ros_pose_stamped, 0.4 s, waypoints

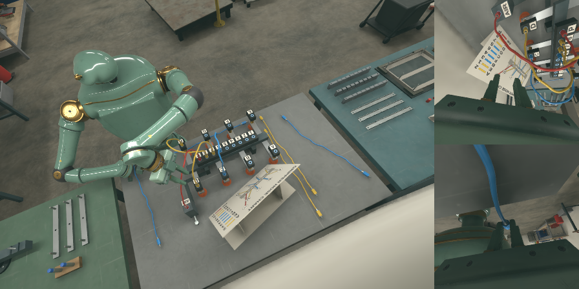R 190 -159 35, -70 -7 -71, 11 -99 0, 15. L 578 167 367, 27 45 -85, -86 51 0, 30. Base. Camera 905 286 1087, -49 5 -87, 32 94 -13
right_pose: {position: {x: 0.1905, y: -0.1591, z: 0.0354}, orientation: {x: 0.923, y: 0.050, z: -0.381, w: 0.018}}
right_gripper: {position: 0.0147}
left_pose: {position: {x: 0.5783, y: 0.1665, z: 0.3674}, orientation: {x: -0.475, y: 0.837, z: 0.133, w: 0.236}}
left_gripper: {position: 0.0296}
base: {forward: 0.0000, left: 0.0000, turn_left: 0.000}

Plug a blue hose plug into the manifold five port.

right_pose: {position: {x: 0.2099, y: -0.1306, z: 0.0356}, orientation: {x: 0.921, y: 0.085, z: -0.378, w: 0.031}}
right_gripper: {position: 0.0002}
left_pose: {position: {x: 0.5783, y: 0.1659, z: 0.3672}, orientation: {x: -0.475, y: 0.838, z: 0.133, w: 0.233}}
base: {forward: -0.0079, left: -0.0121, turn_left: -0.074}
